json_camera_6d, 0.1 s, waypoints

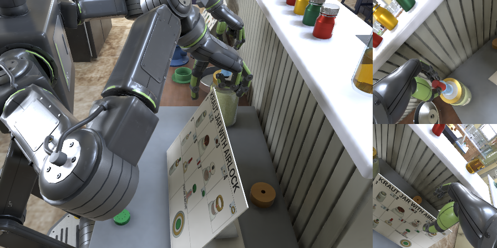R 66 -69 620, -1 77 64, 98 -13 17, 80, tips 15 -1 124, 24 94 126, 6 94 125, -10 40 66, -21 39 59. L 140 -253 974, -1 78 62, -99 -11 13, 15, tips 15 -31 124, 24 -61 125, 6 -63 125, -10 -43 56, -22 -42 51. Base. Camera 1540, 0 -77 -64
{"right": {"position": [0.066, -0.069, 0.620], "rotation": [-0.213, -0.628, 0.748, 0.977, -0.132, 0.167], "gripper": 0.080, "thumb": [0.015, -0.001, 0.124], "index": [0.024, 0.094, 0.126], "middle": [0.006, 0.094, 0.125], "ring": [-0.010, 0.040, 0.066], "little": [-0.021, 0.039, 0.059]}, "left": {"position": [0.140, -0.253, 0.974], "rotation": [-0.169, 0.609, -0.775, -0.985, -0.115, 0.125], "gripper": 0.015, "thumb": [0.015, -0.031, 0.124], "index": [0.024, -0.061, 0.125], "middle": [0.006, -0.063, 0.125], "ring": [-0.010, -0.043, 0.056], "little": [-0.022, -0.042, 0.051]}, "base": [0.000, 0.000, 0.000]}

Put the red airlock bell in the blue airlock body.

{"right": {"position": [0.065, -0.069, 0.620], "rotation": [-0.213, -0.628, 0.748, 0.977, -0.132, 0.167], "gripper": 0.080, "thumb": [0.015, 0.000, 0.124], "index": [0.023, 0.094, 0.126], "middle": [0.006, 0.094, 0.125], "ring": [-0.010, 0.040, 0.065], "little": [-0.021, 0.039, 0.060]}, "left": {"position": [0.141, -0.249, 0.978], "rotation": [-0.169, 0.613, -0.772, -0.986, -0.113, 0.126], "gripper": 0.002, "thumb": [0.016, -0.040, 0.122], "index": [0.023, -0.055, 0.123], "middle": [0.006, -0.059, 0.124], "ring": [-0.010, -0.044, 0.055], "little": [-0.021, -0.042, 0.051]}, "base": [0.000, 0.000, 0.001]}
